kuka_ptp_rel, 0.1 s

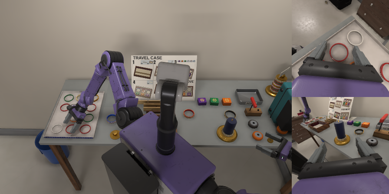R joints 82 45 73 59 152 92 -138, 583 -179 877, -8 97 -21, 100 8 0, 94. L joints 146 51 -81 110 -39 -33 -34, -112 633 797, -73 2 -68, 4 100 0, 82. Torso joints 672. Base. Camera -271 -295 1858, 44 55 -71, 76 -65 -2

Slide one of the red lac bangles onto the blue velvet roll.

L: PTP_REL {A1 -0.14, A2 0.19, A3 0.23, A4 -0.20, A5 0.00, A6 -0.08, A7 0.15}
